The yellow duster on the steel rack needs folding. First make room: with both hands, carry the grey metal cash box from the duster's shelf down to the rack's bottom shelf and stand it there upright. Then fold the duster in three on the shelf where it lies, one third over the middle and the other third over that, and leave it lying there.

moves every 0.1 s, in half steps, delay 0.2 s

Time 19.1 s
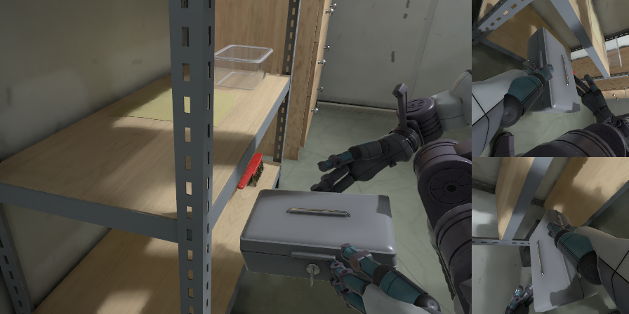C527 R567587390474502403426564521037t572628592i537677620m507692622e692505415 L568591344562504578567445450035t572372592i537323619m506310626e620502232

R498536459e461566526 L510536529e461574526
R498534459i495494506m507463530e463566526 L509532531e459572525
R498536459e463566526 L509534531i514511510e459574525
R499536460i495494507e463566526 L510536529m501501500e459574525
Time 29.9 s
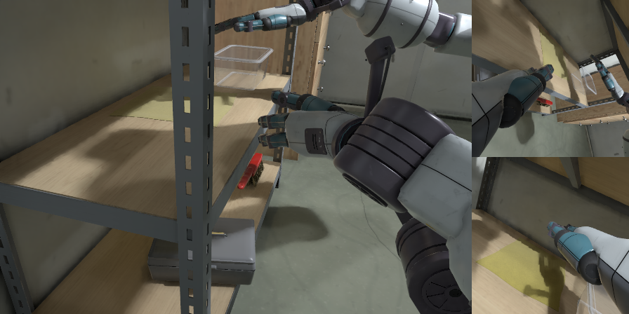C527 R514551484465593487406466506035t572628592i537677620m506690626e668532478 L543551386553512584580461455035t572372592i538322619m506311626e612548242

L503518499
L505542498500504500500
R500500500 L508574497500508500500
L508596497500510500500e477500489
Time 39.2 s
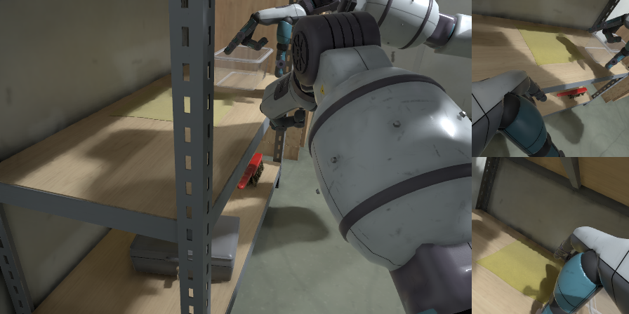C527 R514551484465593487406465506085t522486652i522629653m509555594e668532477 L536562407553568551584470454086t521514652i522370653m509445593e558566265

L455492510483492525500e422490538
L456490508483492525500e424488537
L457484506486492524500e430484535
L458482504487490523500e434482530
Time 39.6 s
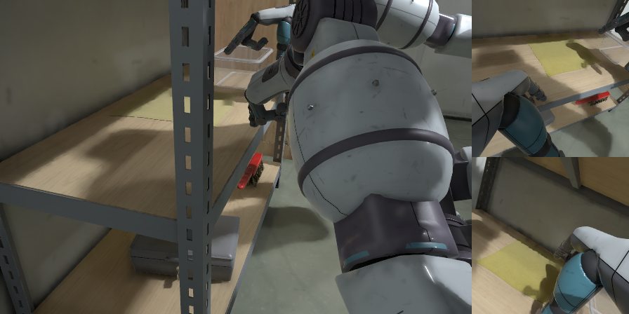C527 R514551484465593487406465506085t522486652i522629653m509555594e668533477 L525562409534584543591481463086t521514652i522370653m509445593e537564274

L461482503490490522500e440482529
L462482504490490520500e445482527
L468482502493490519500e450484525
L470482501494490517500e455484520
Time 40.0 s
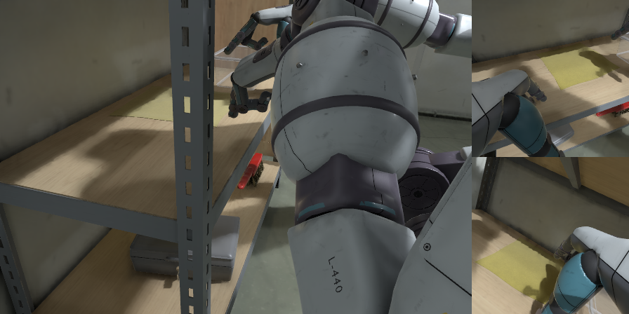C527 R514551484465593487406465506085t522486652i522629653m509555594e668532477 L516559409520591537595492470086t521514652i522370653m509445593e527561278

L476484499496492513500e463484518
L478486500497494512500e469486514
L483490498497496510500e477490511
L487492498497496507500e482492509
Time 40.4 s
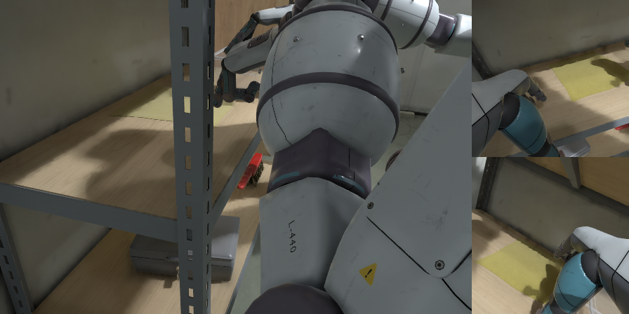C527 R514551484465593487406465506085t522486652i522629653m509555594e668532477 L510556409506594534597502477086t521514652i522370653m509445593e518558282

L493494501e489494508
Le496496505
L500500500500500500500
hold
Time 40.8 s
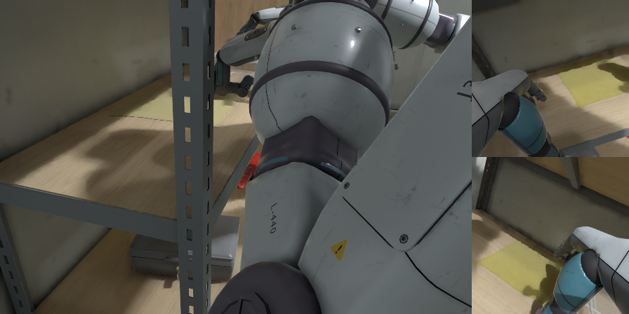C527 R514551484465593487406465506085t522486652i522629653m509555594e668532477 L506554409500594533598507479086t521514652i522370653m509445593e514556284

hold
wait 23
Le527518504
Le556534509
Le572542512
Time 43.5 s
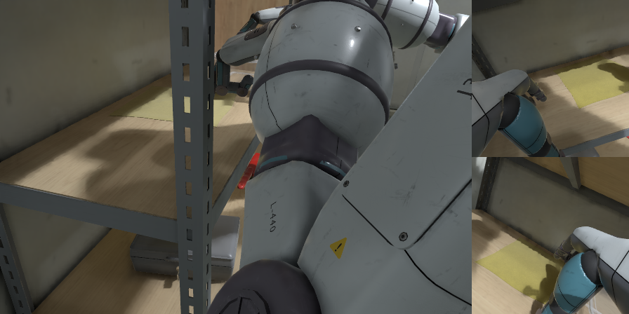C527 R514551484465593487406465506085t522486652i522629653m509555594e668532477 L506554409500594533598507479086t521514652i522370653m509445593e514556284

Le573538515
L500500500e576538517
Le577534519
L500500500e578532522
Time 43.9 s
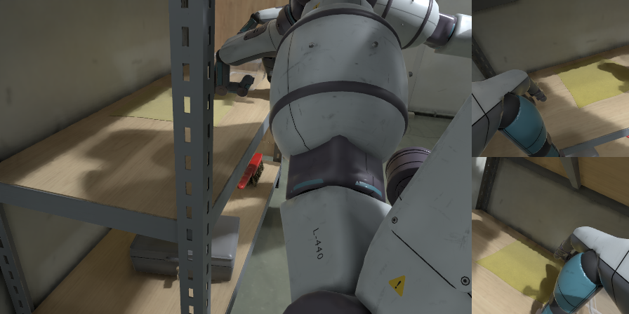C527 R514551484465593487406465506085t522486652i522629653m509555594e668532477 L506554409501594533598507479086t521514652i522370653m509445593e531565287

Le579530525
Le580528527
L500500500e563518521
L500500500499498502500
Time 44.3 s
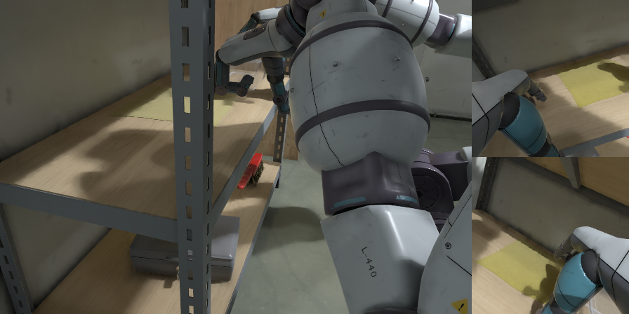C527 R514551484465593487406465506085t522486652i522629653m509555594e668533477 L506554409501594533597506479086t521514652i522370653m509445593e547571292

hold
hold
hold
hold
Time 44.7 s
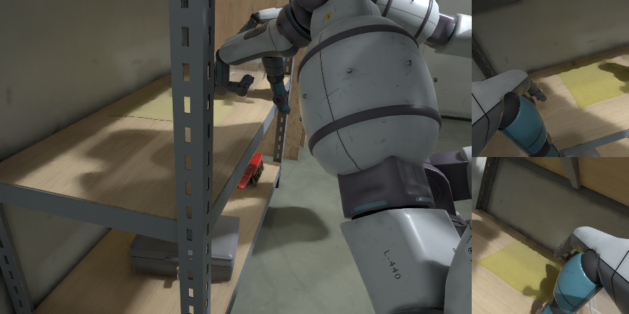C527 R514551484465593487406465506085t522486652i522629653m509555594e668532477 L506554409500595533598507479086t521514652i522370653m509445593e551572294

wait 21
R486504493 L497504507501500503500t500497501i499506502
R470510483t500504501i500497501 L493506514500500504500t500493502i499511502
R449518473498498499500t500507502i500493502 L488512525501502507500t500490502i500514502
R433524463496498498500t500510501i500490501 L486514533502502510500t500489501i500513500
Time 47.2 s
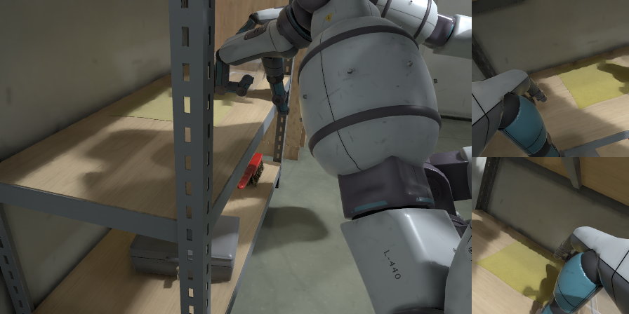C527 R513551483465593487406465506085t522487652i522629653m509555594e667533478 L506554410499594533597508479083t521513652i521373654m509445593e551572294

R422526458496498498500t500511501i500489501 L485516540501502512500t500490500i500510500
R421526457t500510500i500490500e416550499 L484516541501502512500i500510500
R421526457498498499500t499509499i499491500e415552492 L483516540501502512500i500510500
R420526455496498498500t500509499i500490500 L483516540501502512500t500499498i500510500
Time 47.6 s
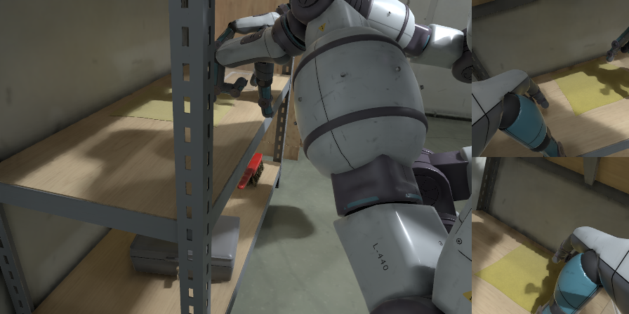C527 R497557474466593485406467505064t522500654i522615655m509555594e650542480 L502557418492594533596516478058t522497655i521392655m509445593e549572298

R420526455496498500500t500509500i500489500 L483516540503502512500t500495499i500504500e486498511
R422526455t500510500i500489500 L484516539503502512500t500492500i500504500
R424524459496498498500t500504500i500496500 L483516536502502510500t500490500i500502500
R427520463497498496500t500503500i500497500 L481516535501502507500t500489500
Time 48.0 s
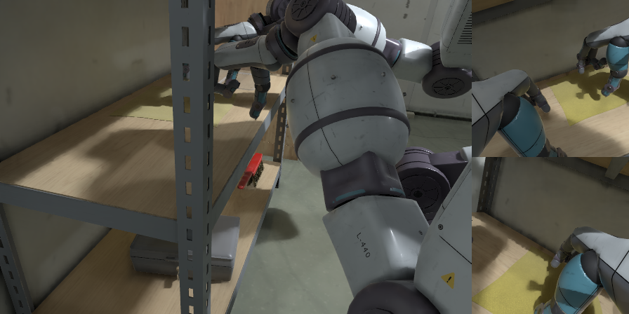C527 R483562466468593482405468505049t522510653i522603655m509555594e637549479 L499560425485593533595523477051t522494653i521400655m509445593e547572300

R432518471496500494500t500503500 L479516530499502502500t500494500i501507499m500500499
R438512477497500492500t500504500i500498500 L477516524499502497500t500501500i500500499m499500500
R442508483495500491500t500504500i500495500m500500499 L474514521501500494500t500499500i500499500
R445508485496500489500t499500500i500499500e427510491 L472514522499500493500t500498500m500500501e480494519
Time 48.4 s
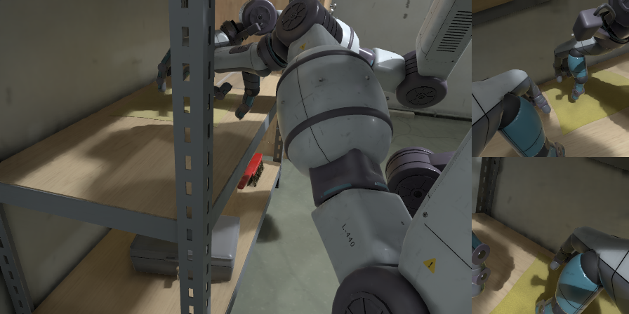C527 R468566459471594480404472505041t522515653i522599655m509555594e619556476 L494564432482593533593526476038t522484653i522405654m509445592e545572304

R445508485496500489500t500501500e425510490 L473514523499500493500e477494520
R443508484496500489500 L474514521498500495500
R444508486496500489500 L474514521499500493500
R445508485497500488500 L473512520499500493500
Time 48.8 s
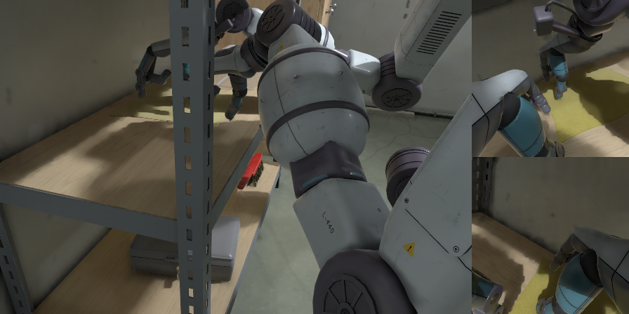C527 R457568455479595478402479505038t521517653i522597655m509555593e604558474 L489567436487594532595521476039t522483653i522402655m509445593e541571309

R444508486499500488500 L474514521499500493500
R447508486498500490500 L475514519498500495500
R459506489497500492500 L480510515
R470502492 L486506511499500497500
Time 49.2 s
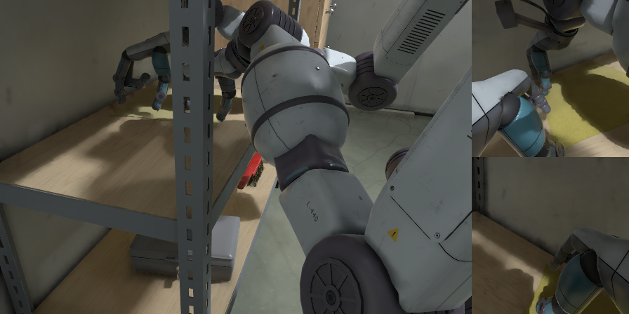C527 R445571451488596475401489505038t522518653i522598655m509555593e585557472 L483570441492595531596516475039t522483653i522402655m509445593e538570315

R485500495 L495504506
R496500498500500500500
hold
R500500500
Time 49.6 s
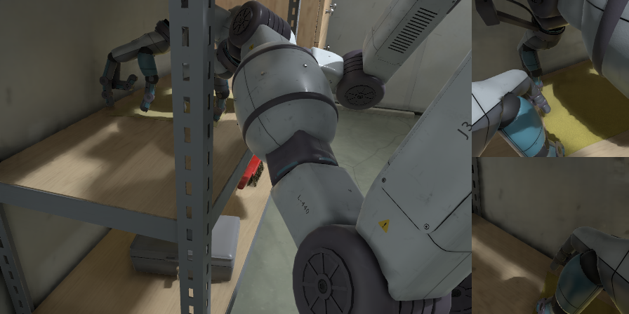C527 R441571450490596475401491505038t522518653i522598655m509555593e580557471 L481571442493595530596515475039t522483653i522402655m509445593e537569316

hold
Re504486524
Re506468552
Re508456566
Re506454565
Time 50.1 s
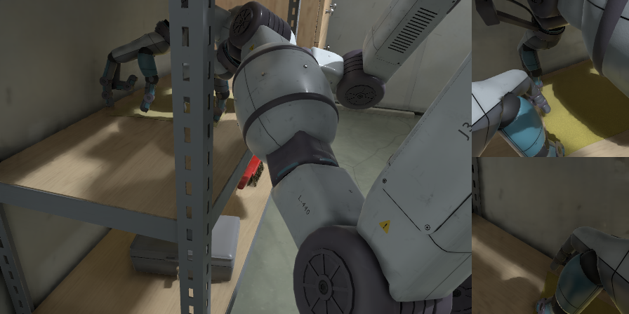C527 R441571450490596475401491506038t522518653i522598655m509555593e580554476 L481571442493595530596515475039t522483653i522402655m509445593e537569316

R500500500e505452563
Re503450559 L500500500
Re500448555
Re499454548
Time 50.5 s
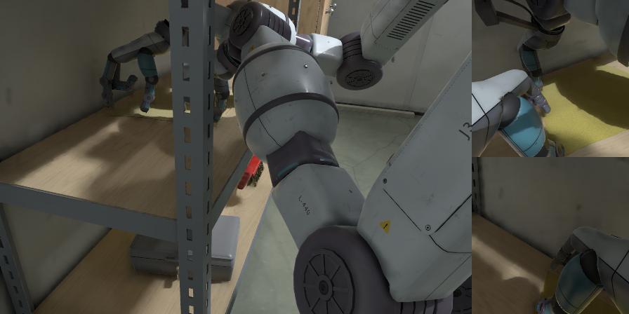C527 R441571450490596475401491506038t522518653i522598655m509555593e581547486 L481571442493595530596515475039t522483653i522402655m509445593e537569316

hold
hold
hold
R502506501499500497500 L499504502498500495500
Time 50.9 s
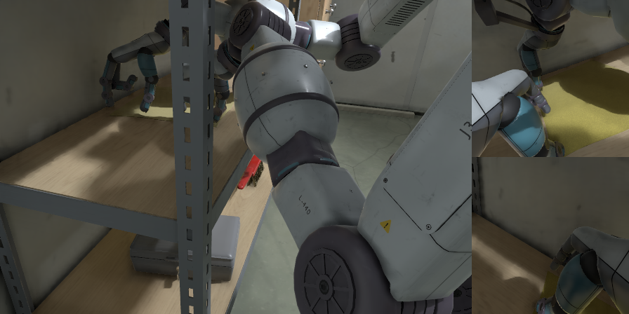C527 R441571450490596475401491506038t522518653i522598655m509555593e581539495 L481571442493595530596515475039t522483653i522402655m509445593e537569316

R502516501498500490500 L496516503496502485500
R504524502498500486500 L494524504494502480500
R503526504498500486500 L495524502494500480500
R503522504500500491500 L497522501495500487500
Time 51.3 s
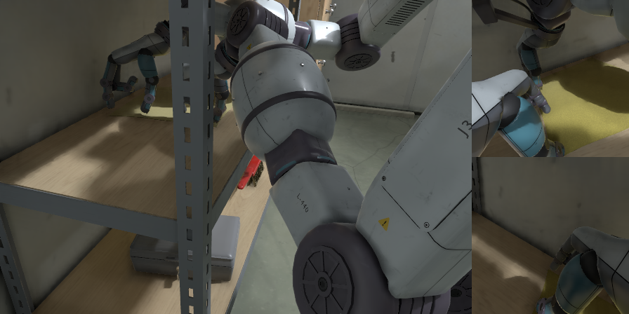C527 R441572450493596474400494506038t522518653i522598655m509555593e580538495 L481573442498596529596510475039t522483653i522402655m509445593e537569317

R501518503t499499500 L499514502496500494500t499500500
R500514500501500498500 L499510502498500499500
Rt498498500
Rt497498500 L500512500t499500500i500499500
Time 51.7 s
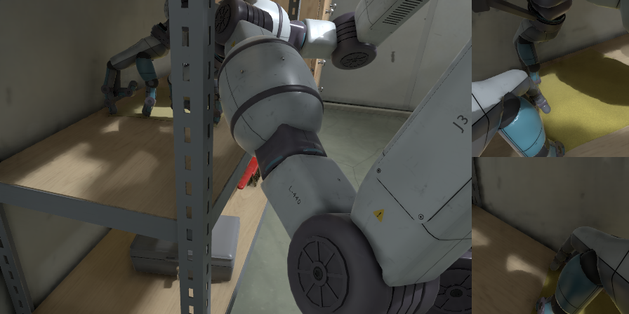C527 R442575451499597474400501506037t523519653i522597655m509555593e577538495 L481574442508596527597499474038t522482653i522402654m509445593e536568321

Ri499501500
hold
R502512501t497498500i500502500
Rt497498500i500502500 Li499499500
hold
Rt496497500 Lt498500500
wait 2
R500514500499500497500t498499500i500499500 Lt499500500
Rt499506500i500494500m500500499 Lt500494500i501506500m500500499
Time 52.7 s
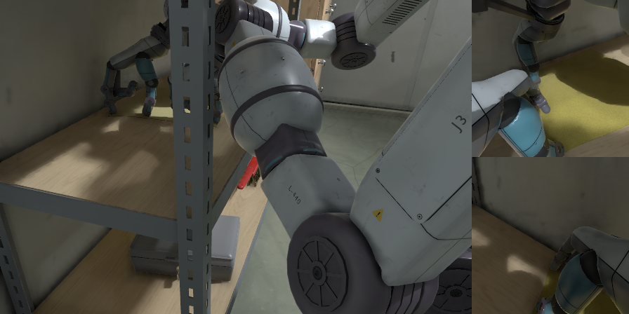C527 R442575451499597474400501506037t522519653i521598655m509555593e577538495 L481574443508596527597499474038t522482653i521402654m509445593e536568321

R502512501t500514499i501487499m500499496 L497512501t501486499i502514499m500501496
R506514501t502523497i503479497 Lt501477497i503522497
R506514501t501524495i503477495m500500496 L495512502t501476496i503522496m500500496
R504512500t501522496i502484497m500500496 L495512502t500481496i502517496m500500496
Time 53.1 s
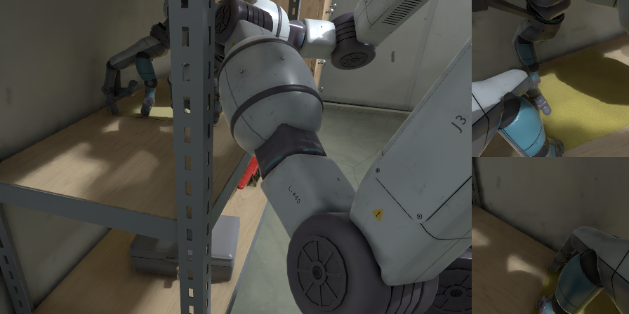C527 R442575451500596474400502506029t522523653i522590654m509554590e577538495 L481574443508596527597499474027t523475653i522410654m509446591e536568321

R504510500i501493499m500500496 L492508503t499490498i501508498m500500496
R504508500500500500500t499507499i499501501m500500496 L495508502t499500501i500503501m500500496
R503510499t499504500i499503502m500500496 L496510503t499505502i500499502m500500496
R503510499500498500500t498501501i499505502m500500496 L496512503t499506502m500500496
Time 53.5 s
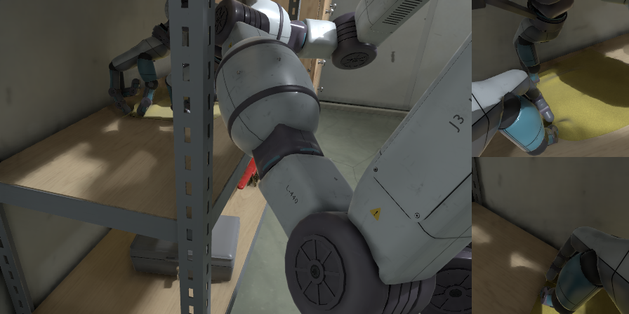C527 R444575451501596474400503506004t524539651i525571651m509554585e578538495 L479575443508596527597499474000t523454649i524426651m509446586e535568321

R504510500i499503502m500500496 L496512503t499505502i499496501m500500498
R506512501501500498500t498499501i499503501m500501498 L495512502t499507503i499494502m500500503
R506512501t499500501i500500501 L495514502t499509503i498492503m500500508
R506514501t499499501i500500501 L495514502t499510503i498492503
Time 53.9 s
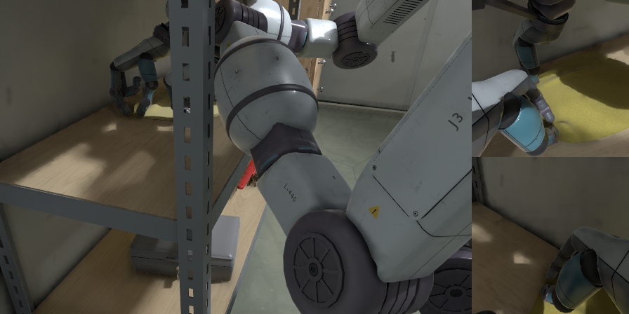C527 R444575451502596474400503505003t523542651i524575653m509554580e578538495 L478575443508596527597499474000t522457650i524426652m509446582e535568321

R508514502499500497500t500504499i501495499m500500501 L495514502t499505502i499496502m500499508
R509514500t500510497i501488497 L493514501t500501501i500498501m500499504
R509516500t501516495i502483495 L493516501t500491498i501507498m500499500
R507512499t501515495i502486495m500501499 L493514501t501482495i502516495m500501496
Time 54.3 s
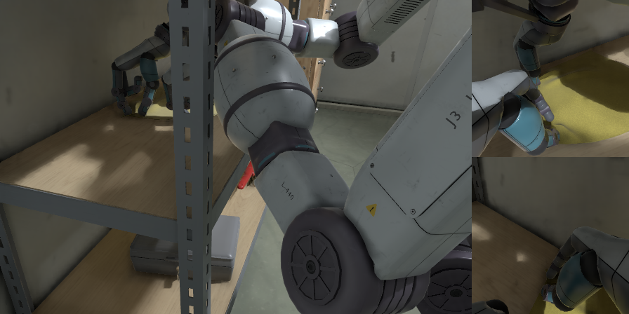C527 R446575451502596474400504505000t523544651i525571652m509555580e580537496 L477574444508596527597499474007t522461653i524423655m509446592e534568322

R504512500t501514495i502487495 L492514503t502477493i503520493m500500496
R506512501499500497500t501513496m500501498 L492510503m500500496
R507512499t501513496 L493508501t501489496m500500496
R507514499t501513496i503486495 L493510501t501488496i502510496m500500496
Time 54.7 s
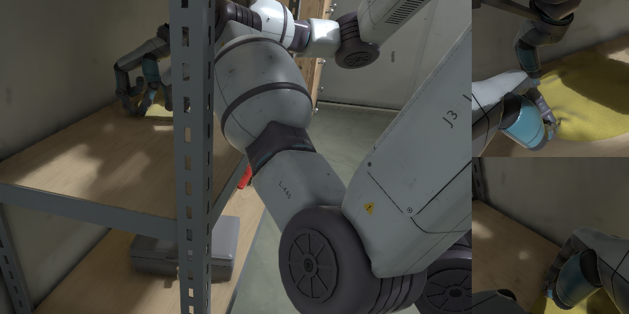C527 R447575451502596473400504505000t523549650i525569652m509556579e580537496 L476575444508596527597499474000t523449650i525434651m509445588e534567322

R507514499t501514495i503485494 L491510500m500500496
R509514500500498496500i503484494 L490510502t501487496i502511496m500500496
R508514497 L490512502i502512496m500500496
R507514499 L492512503m500500497
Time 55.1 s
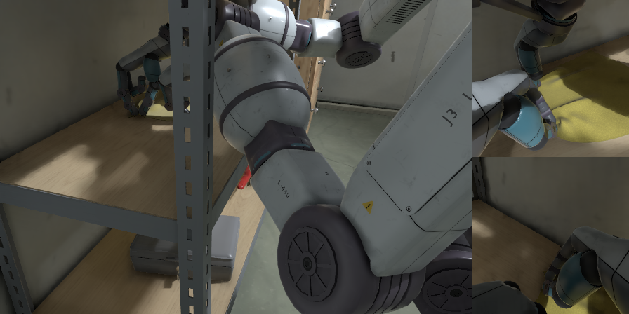C527 R448575451503596473400504505000t523550650i526569653m509556579e581537496 L475575444508596527597499474000t523448650i526434651m509445583e533567323

R507514499 L493512501t501486495i502513495m500499497
Ri502484494 Li502514495
hold
Rt500514495 Lt501485494i502514494
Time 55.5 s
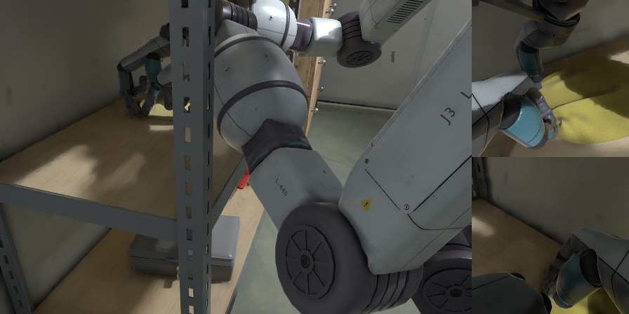C527 R449575450504596473400505505000t523550650i526569653m509556579e582537497 L474575444508596527597499474000t523449650i526434653m509445579e533567323

Rt500515495i502484494 Li502515494
hold
Ri502483493 Lt501484494
Rt501516494
R504514502501500498500t500514495i502485494 L497512501t500486496i502512495
R505508503501500503500t500510497i502488496 L499506502499500506500t500490497i502509496
R506500505499502511500t500507498i501491497 L501500503502500514500t500492498i501507498
R507488508498502519500t500506499i501493498 L505488504503498526500t500493498i501505498
R510478511497502525500t500505499 L509476509503498535500t500495499i500504499
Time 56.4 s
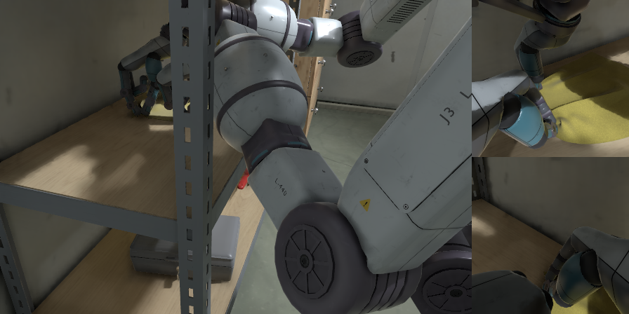C527 R449575450503596473400504505000t523549651i525569653m509556579e582537497 L474575445507596527597500474000t523449651i525434653m509444578e533567323

R509468522493500528500t500501500i500499500 L515468519500498538500
R509468533490498526500t500502500i500498500 L519468529497496539500t500496499i500504499e501498516
R508470548484498523500t500503499 L521468544493494537500
R506480543485498517500t500499502i500503502m500498514 L517478539494496526500t500501501i500499501m499501515
